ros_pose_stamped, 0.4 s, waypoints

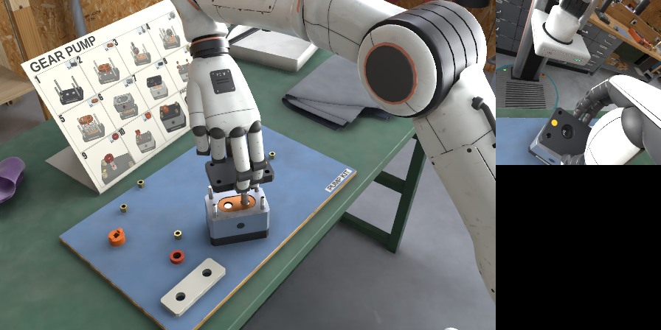R 586 -122 163, -1 -1 -100, -79 62 0, 64, tips 20 24 177, 34 109 178, 9 110 178, -14 61 80, -31 60 72. Base. Camera 199 396 708, 44 -62 -64, -82 -58 0
pose: {position: {x: 0.5862, y: -0.1222, z: 0.1630}, orientation: {x: 0.438, y: -0.899, z: 0.002, w: 0.005}}
gripper: {position: 0.0638}
thumb: {thumb_x: 0.0203, thumb_y: 0.0245, thumb_z: 0.1765}
index: {index_x: 0.0336, index_y: 0.1095, index_z: 0.1780}
middle: {middle_x: 0.0089, middle_y: 0.1096, middle_z: 0.1781}
ring: {ring_x: -0.0143, ring_y: 0.0609, ring_z: 0.0797}
little: {little_x: -0.0311, little_y: 0.0595, little_z: 0.0725}
base: {forward: 0.0000, left: 0.0000, turn_left: 0.000}

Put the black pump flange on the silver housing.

pose: {position: {x: 0.5834, y: -0.1074, z: 0.1566}, orientation: {x: 0.402, y: -0.915, z: -0.002, w: -0.002}}
gripper: {position: 0.0490}
thumb: {thumb_x: 0.0228, thumb_y: 0.0564, thumb_z: 0.1696}
index: {index_x: 0.0318, index_y: 0.0939, index_z: 0.1750}
middle: {middle_x: 0.0089, middle_y: 0.0930, middle_z: 0.1738}
ring: {ring_x: -0.0147, ring_y: 0.0610, ring_z: 0.0796}
little: {little_x: -0.0305, little_y: 0.0595, little_z: 0.0725}
